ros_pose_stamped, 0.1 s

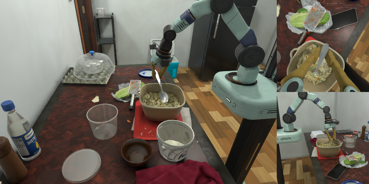R 370 -177 914, 14 -26 -96, -98 -20 -9, 13. Camera 534 583 1281, -8 -85 -51, -100 10 -1
pose: {position: {x: 0.3696, y: -0.1773, z: 0.9140}, orientation: {x: 0.763, y: -0.630, z: 0.135, w: 0.056}}
gripper: {position: 0.0128}

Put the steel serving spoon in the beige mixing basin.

pose: {position: {x: 0.3683, y: -0.1713, z: 0.9202}, orientation: {x: 0.760, y: -0.625, z: 0.159, w: 0.079}}
gripper: {position: 0.0000}
